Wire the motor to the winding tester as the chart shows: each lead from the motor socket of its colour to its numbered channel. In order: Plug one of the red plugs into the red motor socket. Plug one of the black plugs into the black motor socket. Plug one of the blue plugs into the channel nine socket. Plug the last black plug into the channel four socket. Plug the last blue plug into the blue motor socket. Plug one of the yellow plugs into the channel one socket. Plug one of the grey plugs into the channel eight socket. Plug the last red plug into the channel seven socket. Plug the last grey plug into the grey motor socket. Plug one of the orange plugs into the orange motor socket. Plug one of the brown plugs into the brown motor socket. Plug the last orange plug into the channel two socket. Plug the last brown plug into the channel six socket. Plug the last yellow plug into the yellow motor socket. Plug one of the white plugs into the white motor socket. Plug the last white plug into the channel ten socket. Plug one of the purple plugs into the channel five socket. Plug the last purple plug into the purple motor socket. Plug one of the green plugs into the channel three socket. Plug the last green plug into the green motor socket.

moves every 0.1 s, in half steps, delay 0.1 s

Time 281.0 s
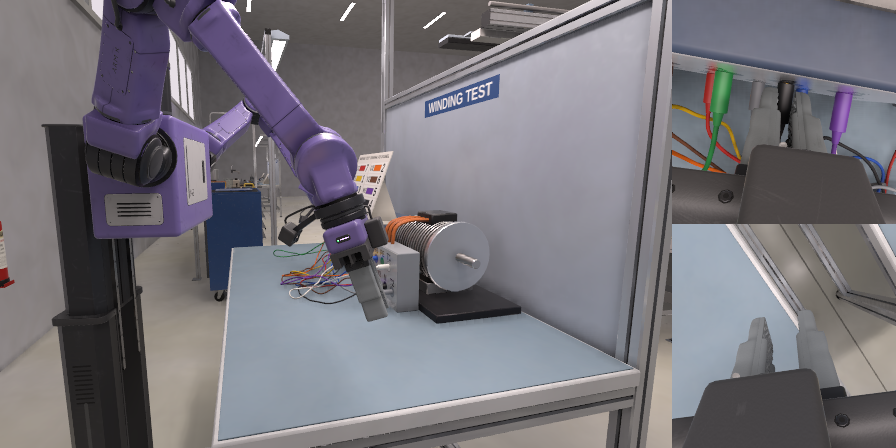C508 R515549372534594494482500402022e439436383 L507561571549586513525500403011e432447581

L503500502
L510498503
L516498505501500498500
L519498507e504508505
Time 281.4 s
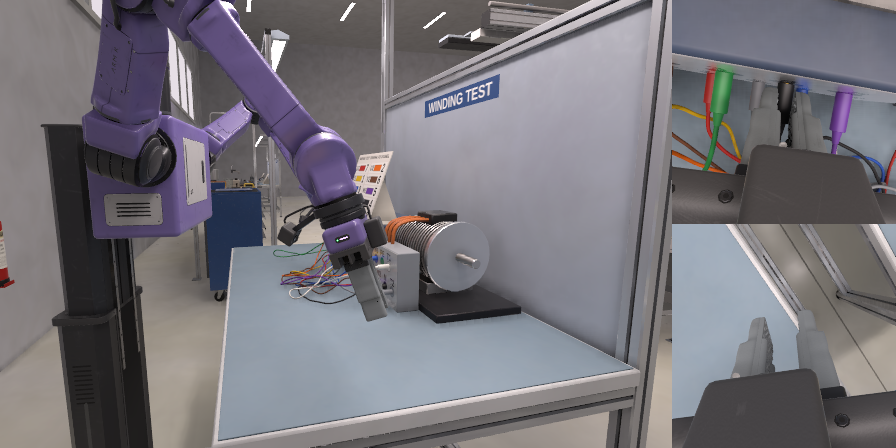C508 R514549372534594494482500402022e439436383 L507561571548587512525500403011e432447581

Le501508510
hold
L517500506500500496500
hold
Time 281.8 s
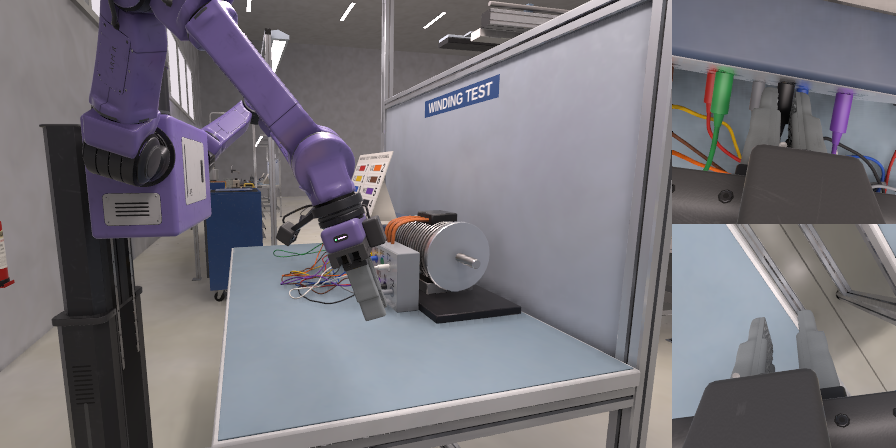C508 R514548372534594494482501402022e439436383 L507561571548587512525500403011e433447581

hold
hold
L506500501
L496500500501500498500
L494500499
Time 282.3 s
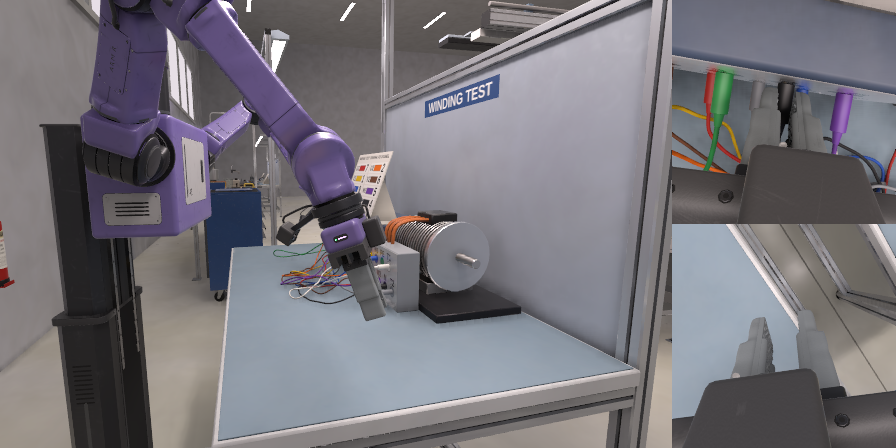C508 R514548372534594494482500402022e439436383 L507561571548587512525500403011e432447581

hold
R500500500
hold
hold
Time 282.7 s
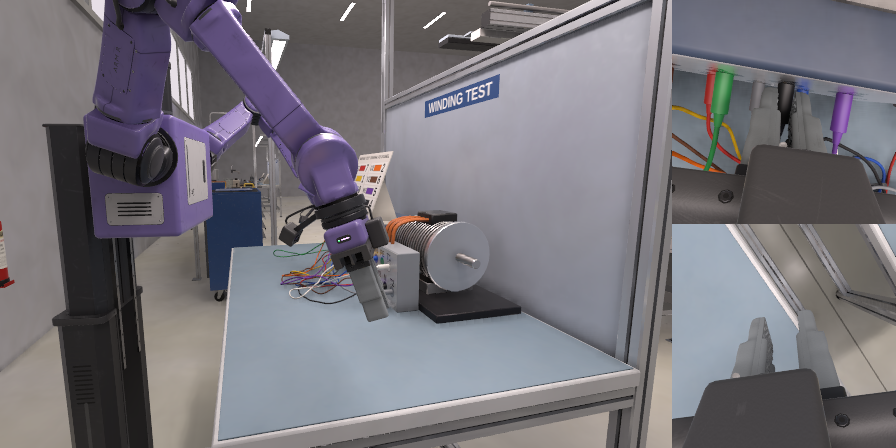C508 R515549372534594494482500402022e439436383 L507561571549586513525500403011e431447582

hold
L494500499500500500511
hold
hold
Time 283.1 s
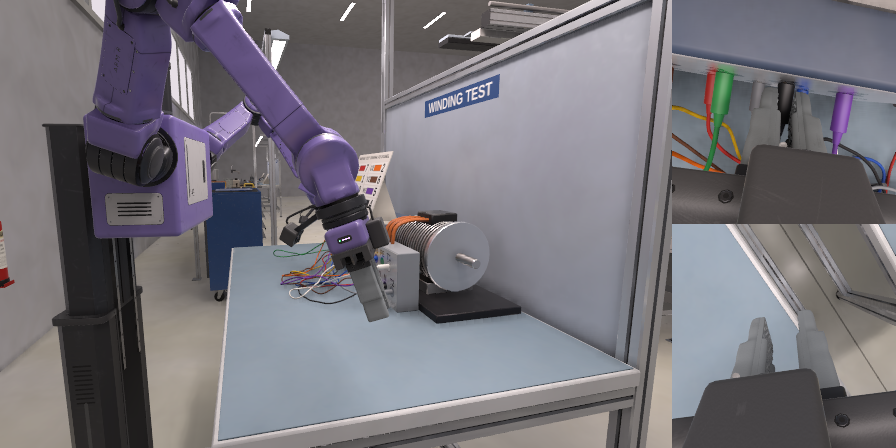C508 R515549373534594494482500402022e439436383 L507561571549586513525500403014e431447582

R498498499 L500498500
L491486499
L474462496
L445444502
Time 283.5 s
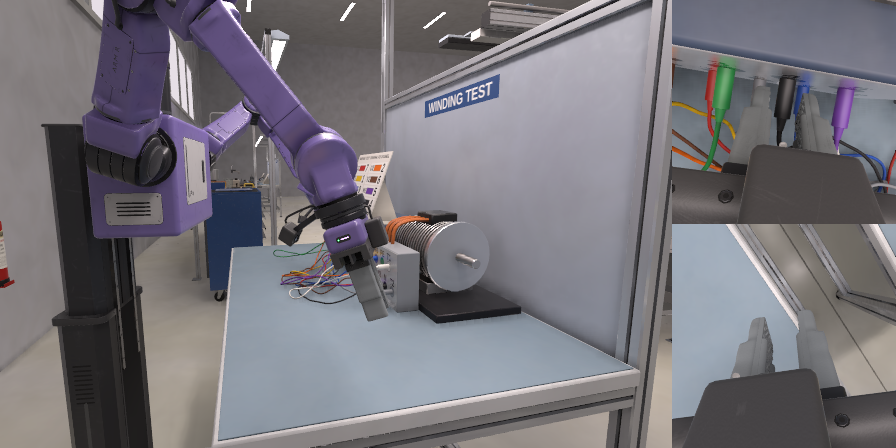C508 R515549372534594494482500402022e439436383 L506561571549586513525500403022e431447583

L411442512
L390454532
L382470553499498502500
L394482576498498503500e420448466
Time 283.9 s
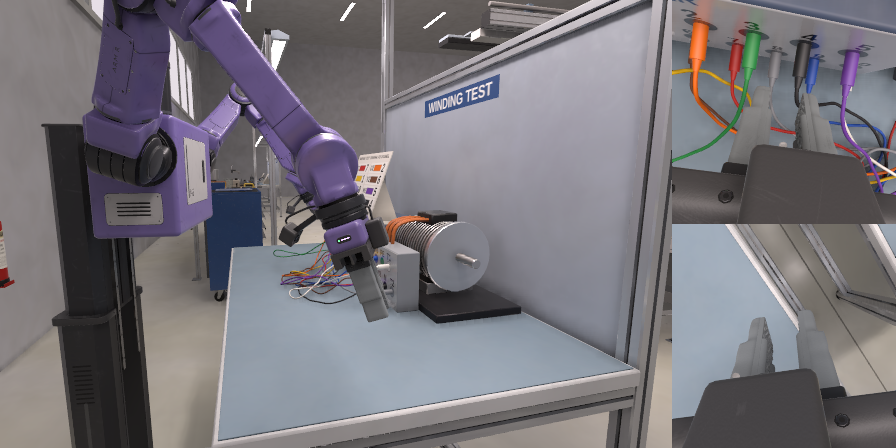C508 R515549372534594494482500402022e439436383 L494552573549586513524501403022e417439583

L412490599497498505500e462444435
L432494618498498508500e492454432
L445498630498498511500e503476460
L453500637498498511500e510496487
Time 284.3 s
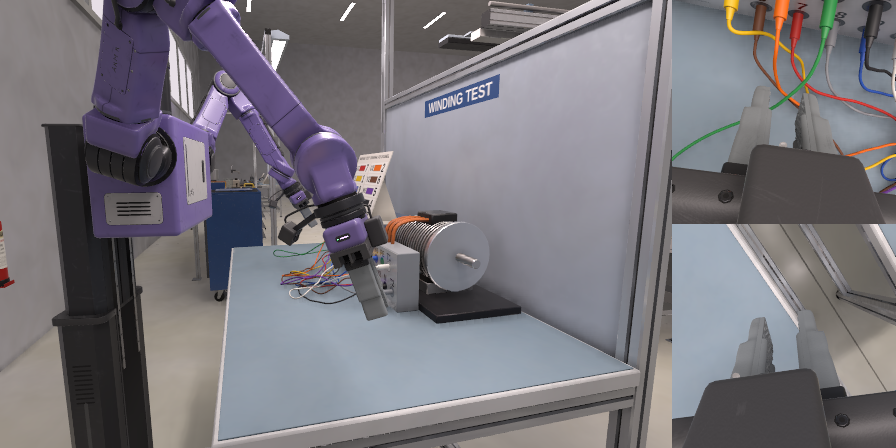C508 R515549372534594494482500402022e439436383 L478549587548587512525499403022e407431576

L457502642499498509500e516506505
L459502641499498509500e520514514
L462500641499498509500e522520522
L463500639499498509500e522526530
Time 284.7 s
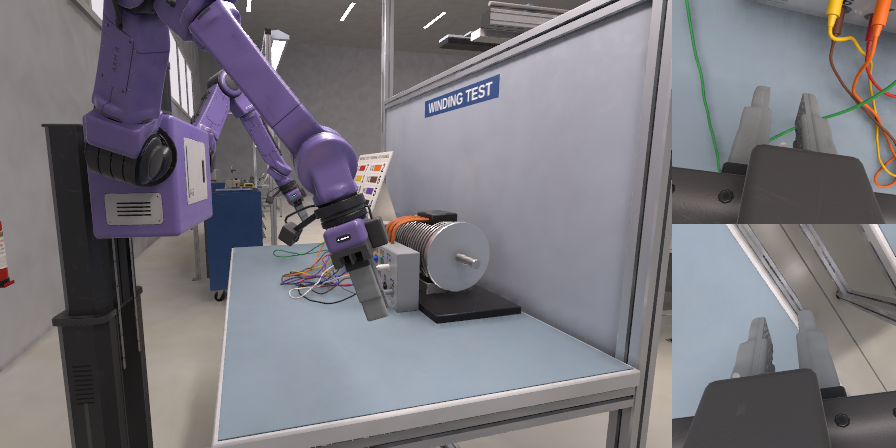C508 R515549373534594494482500402022e439436383 L471549610543589511526499403022e408431576

L463500639499498509500e522532537
L463502639500498507500e522538541
L465502640500498507500
L483502637499498506500
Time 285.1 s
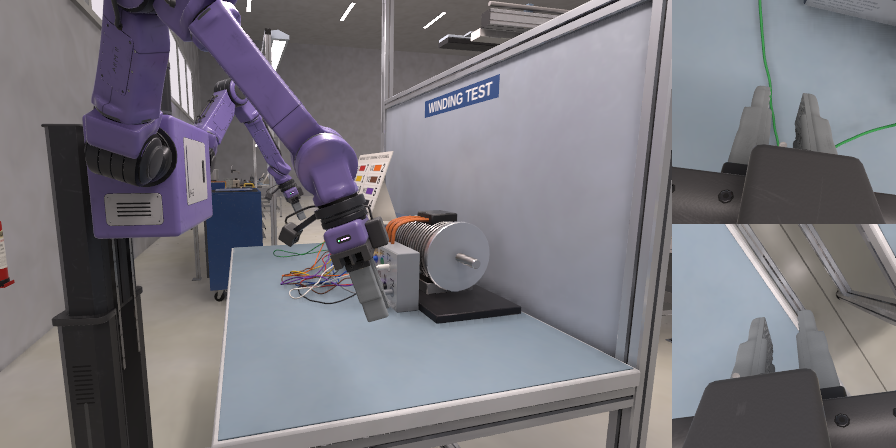C508 R515549372534594494482500402022e439436383 L465549633539592510526500404022e412436582

L513500629499498506500
L552500611
L591500585501498503500
L619500558
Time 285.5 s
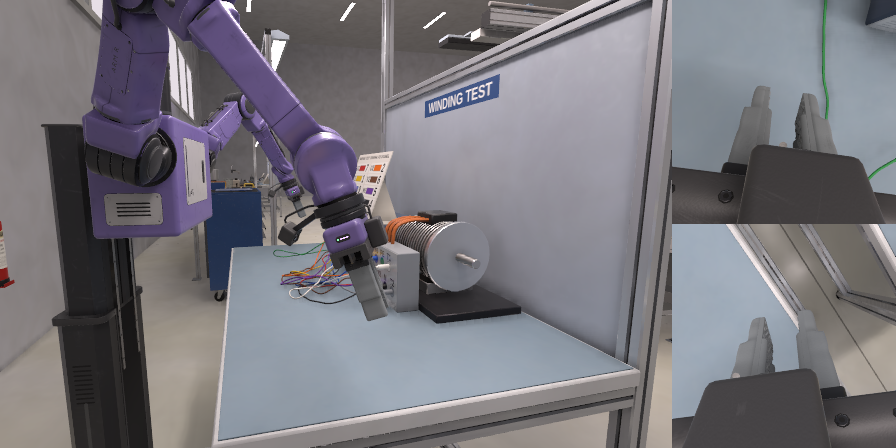C508 R515549372534594494482500402022e439436383 L465549655536593509527499404022e418446590

L635498535502498501500
L640498507
L637500477e576554478
L623518455e570544470
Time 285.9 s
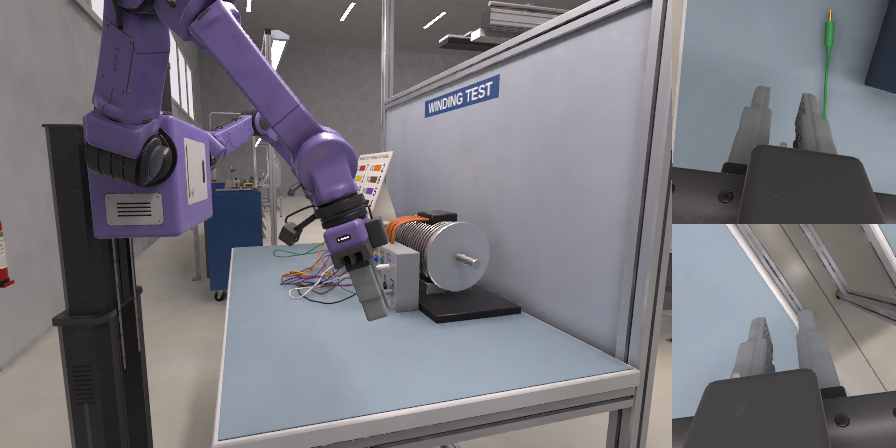C508 R515549373534594494482500402022e439436383 L485549663534594510528500404022e430459593

L599550440
L570582446
L540604461
L520604479
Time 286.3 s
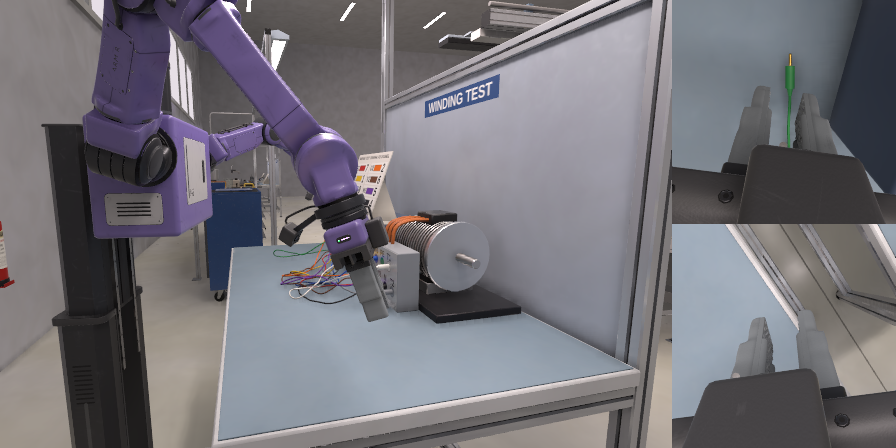C508 R515549372534594494482500402022e439436383 L502556656534594510528500404022e440467589

L507588492499498497500
L502560497
hold
hold
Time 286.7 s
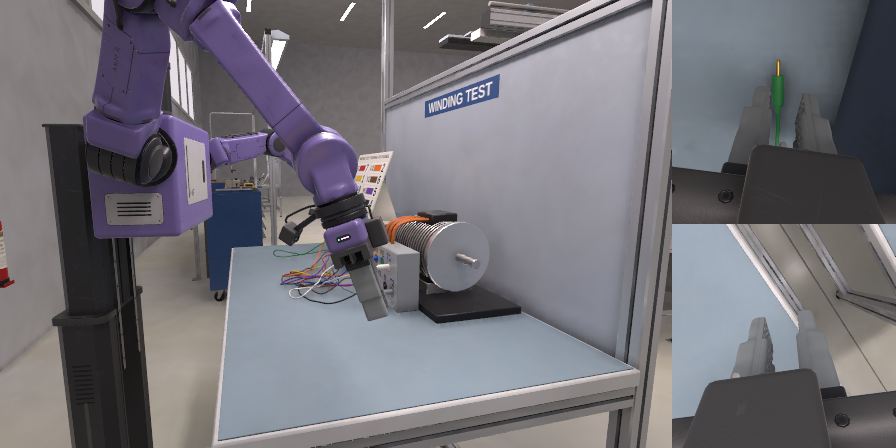C508 R515549373534594494482500402022e439436383 L505571654534593510529500404022e443476590

hold
hold
hold
L502516501502498492500
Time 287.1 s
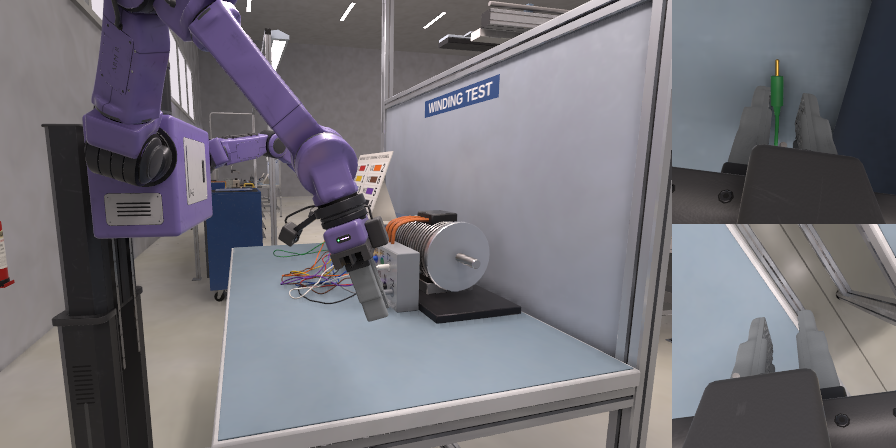C508 R515549372534594494482500402022e439436383 L505572653535593510529500404022e443477590

L502532504505496484500
L501552505507494476500
L499560506509494477500
L500558504506494483500
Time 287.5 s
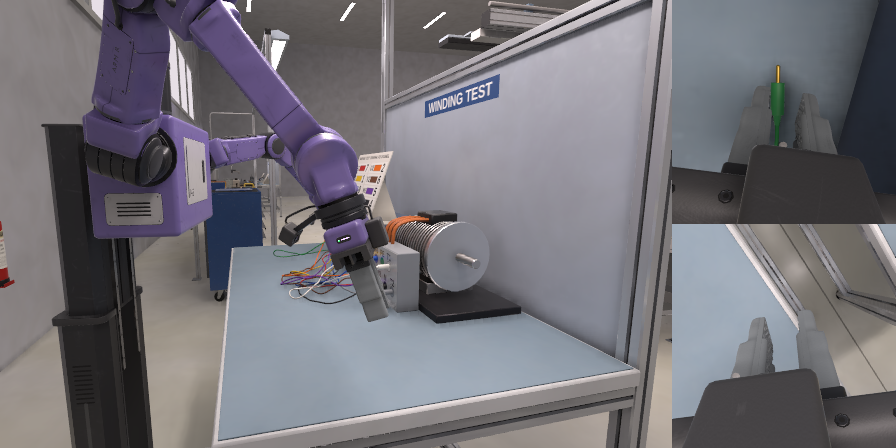C508 R515549372534594494482500402022e439436383 L505578654542590514531500405022e441478592

L499548502
L500530500
L500514500501500498500
hold
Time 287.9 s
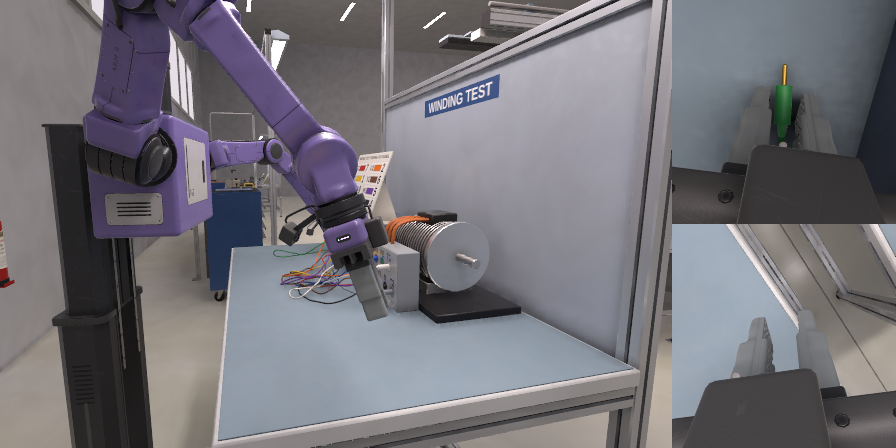C508 R515549373534594494482500402022e439436383 L505585654547587516533500406022e438483596

hold
hold
L500500500500500500478
hold
hold
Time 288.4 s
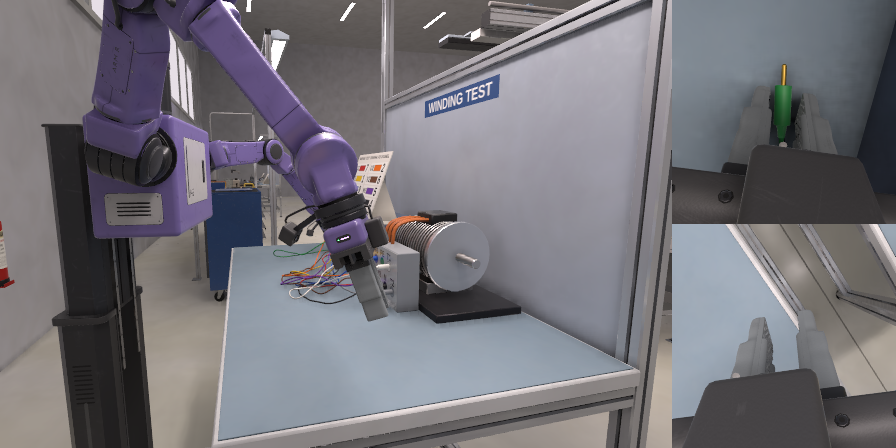C508 R515549372534594494482500402022e439436383 L505586654547586516533500405012e438484596

hold
L501482503
L502452504
L502414508e498438487
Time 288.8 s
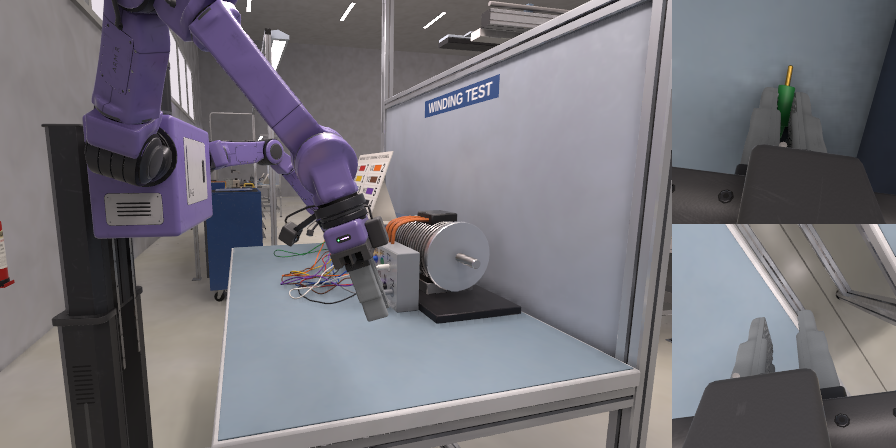C508 R515549372534594494482500402022e439436383 L505585654547587516533500406011e438483596

L496386511e491418483
L477374512500502500500e480406483
L453376509e462396486
L423398500
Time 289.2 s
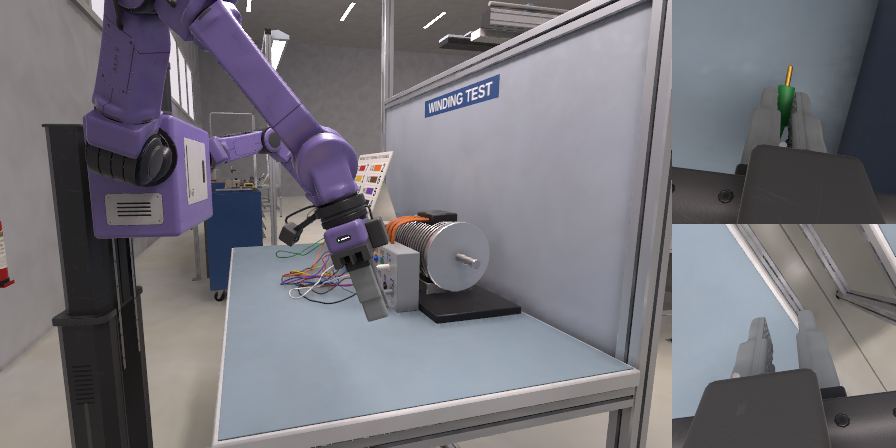C508 R515549372534594494482500402022e439436383 L505569656548586517532500405011e437471594

L394430490
L376462470499502502500
L371486451
L392496423
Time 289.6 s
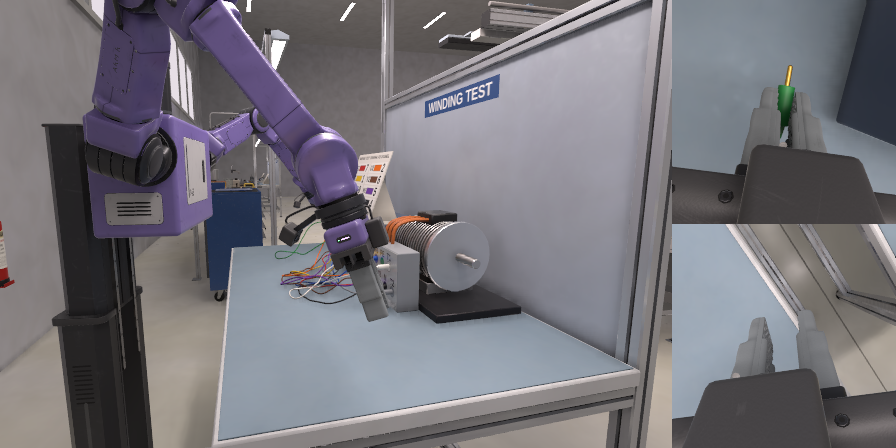C508 R515549372534594494482500402022e439436383 L489555655548586517532501405011e425455593

L426500395499502502500
L467500373
L501500363499504502500
L522502359
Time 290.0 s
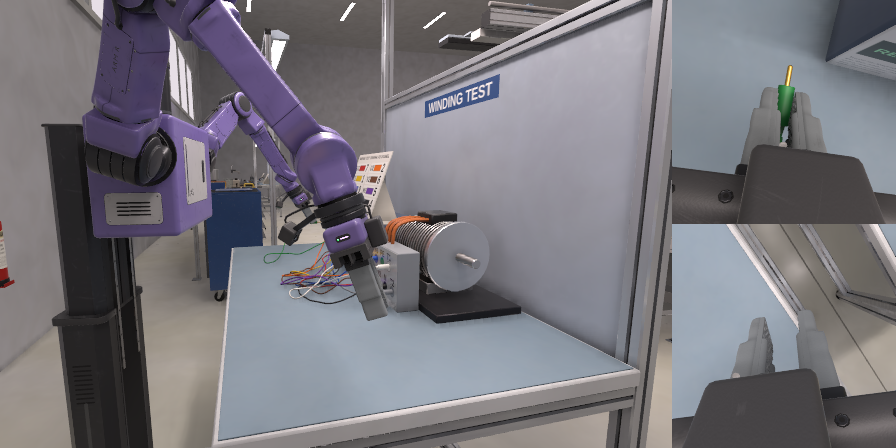C508 R515549373534594494482500402022e439436383 L475554640548586516531501405011e411444591

L532502358
L532502358
L532500358
L533498359500502500500
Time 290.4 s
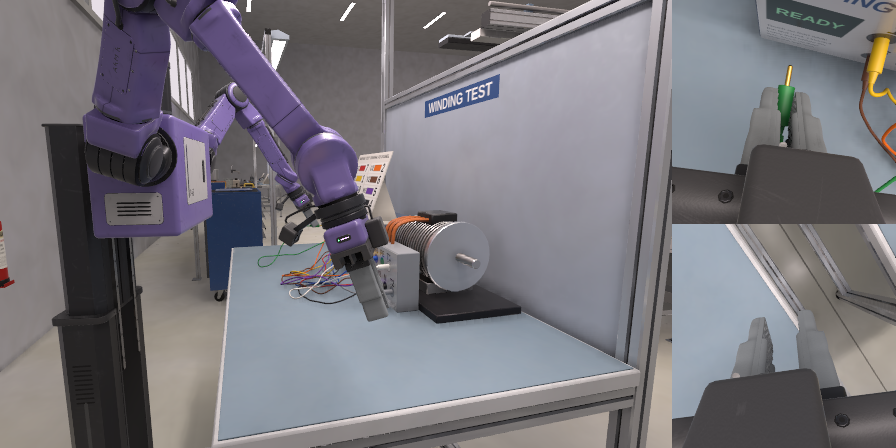C508 R515549372534594494482500402022e439436383 L480555617548586515530501405011e411438586

L533498359e523488474
L533498359e527492474
L533500359498504499500e535494472
L532500361e545494464
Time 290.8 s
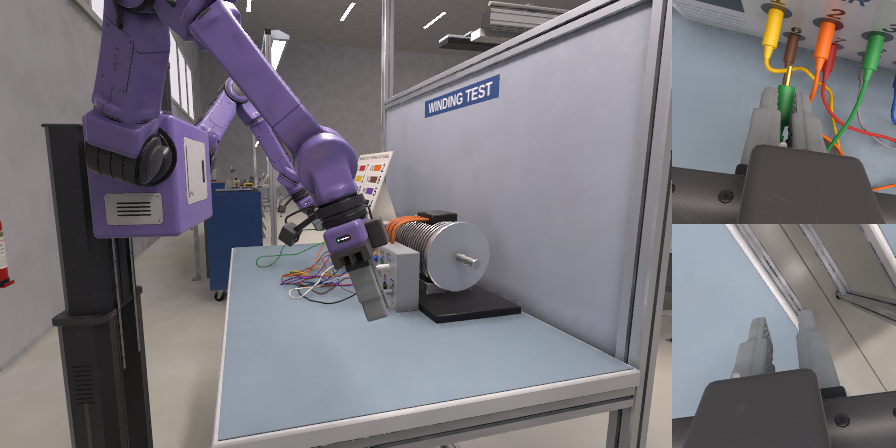C508 R515549372534594494482500402022e439436383 L486554593548586516529501404011e414436581

L532500361e552496456
L535498360e556498450
L533498359e559498440
L535498360500502500500e560500431
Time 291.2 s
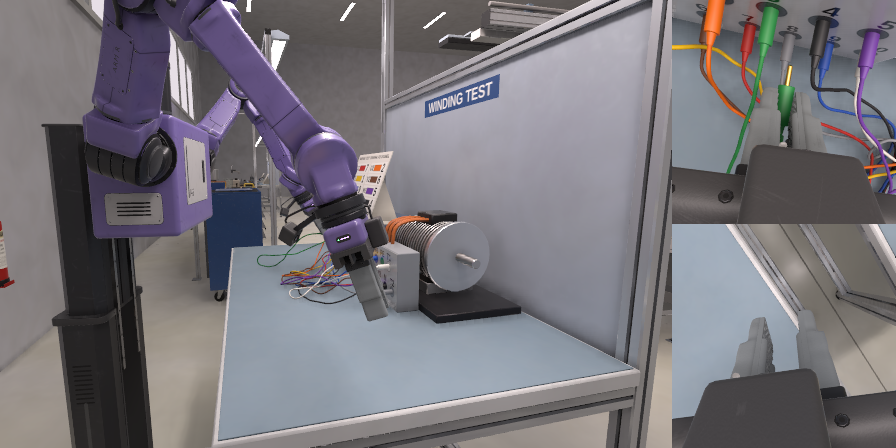C508 R515549372534594494482500402022e439436383 L491554570548586515528501404011e423435573

L535500360
L535500360497504501500
L533500359
L533498359
